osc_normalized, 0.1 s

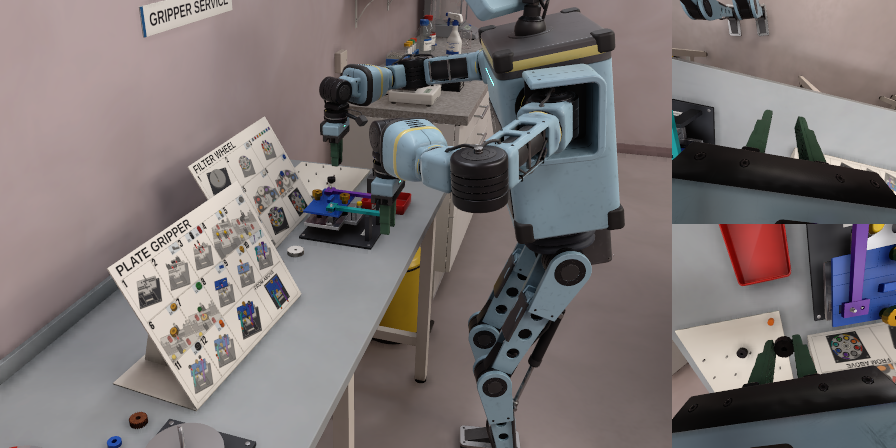R 512 -222 136, 0 0 -100, 21 98 0, 25. L 352 272 173, 0 0 -100, 25 97 0, 33. Base. Camera 337 1596 828, 9 -89 -44, -100 -9 -1

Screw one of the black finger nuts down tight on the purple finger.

[-0.003, 0.144, 0.006, 0.012, -0.006, 0.116, 0.99, 0.000, 0.000, 0.000, 0.000, 0.000, 0.000, 0.40, 0.000, 0.000, 0.000]
